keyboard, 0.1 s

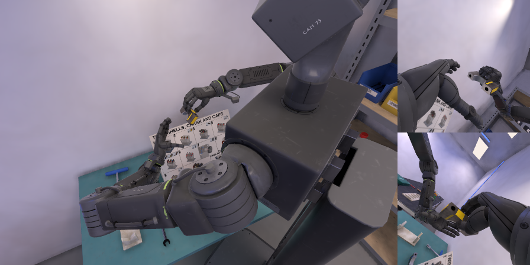R -51 521 619, -61 73 -31, -64 -68 -36, 14, tips 13 26 104, 19 53 105, 4 53 105, -10 52 102, -22 52 91. L -110 584 575, 88 -32 36, 45 29 -85, 81, tips 13 25 94, 18 -103 95, 3 -104 96, -11 -104 93, -24 -100 76. Base. Camera 976, -3 72 70, 100 4 0

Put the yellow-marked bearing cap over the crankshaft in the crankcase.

R> d1 r1 x14 L> d1 f7 s1 e1 j4
